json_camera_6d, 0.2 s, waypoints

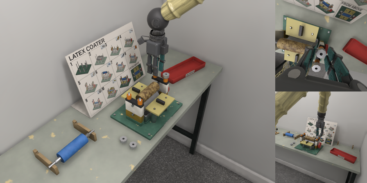R 80 -103 1096, 0 77 63, 61 -50 61, 34. Base. Camera 792, 0 -77 -63
{"arm": {"position": [0.080, -0.103, 1.096], "rotation": [-0.792, -0.385, 0.473, 0.610, -0.504, 0.611], "gripper": 0.034}, "base": [0.000, 0.000, 0.000]}

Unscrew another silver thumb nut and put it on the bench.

{"arm": {"position": [0.080, -0.103, 1.096], "rotation": [-0.413, -0.575, 0.706, 0.911, -0.264, 0.318], "gripper": 0.034}, "base": [0.000, 0.000, 0.000]}
